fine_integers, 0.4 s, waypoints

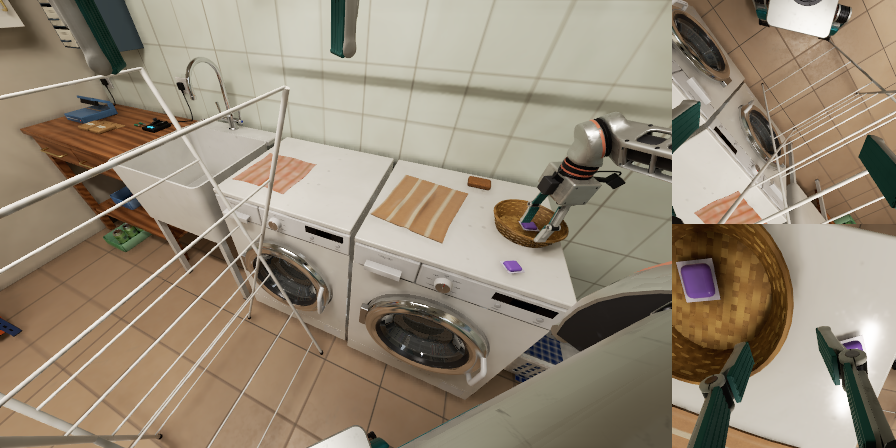R 414 -731 96, 4 -6 -100, -93 37 -6, 64. L 341 -39 539, 0 0 -100, 0 100 0, 144. Camera 119 -29 575, 70 -26 -67, -35 -94 0
41400,-73061,9569,-17609,25994,-1054,6406,34077,-3907,53928,46,-31396,31,14400

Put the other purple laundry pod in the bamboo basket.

36688,-64601,9375,-18694,25202,22,6806,34078,-3921,53932,43,-31410,43,14400
